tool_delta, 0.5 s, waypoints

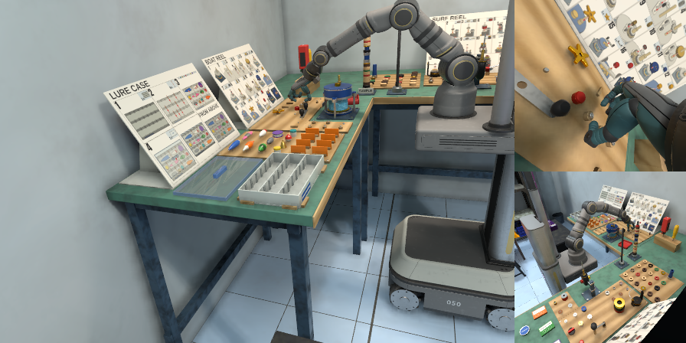R 139 393 1509, 8 98 19, -92 0 39, 20, tips 14 16 91, 14 61 92, 5 36 62. Base. Camera 1223, -5 42 91, 99 11 0

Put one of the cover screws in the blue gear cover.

R501500511500500500492t500505499i501493500m500501500 B500500500
